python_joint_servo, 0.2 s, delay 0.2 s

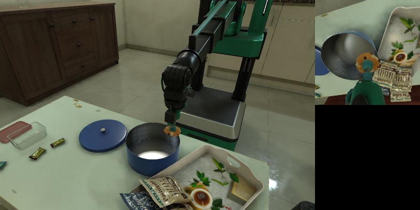R joints -1 80 140 142 0 -80 1, 801 15 137, 0 0 -100, 0 100 0, 0. Torso joints 377. Camera 1283 194 548, -76 -38 -52, -46 89 2
arm.servo_j([-0.020, 1.404, 0.140, 0.142, -0.002, -1.404, 0.018])
arm.gripper.move(0.000)
torso.move(0.377)

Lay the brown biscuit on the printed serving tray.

arm.servo_j([-0.094, 1.424, 0.144, 0.145, -0.001, -1.424, 0.093])
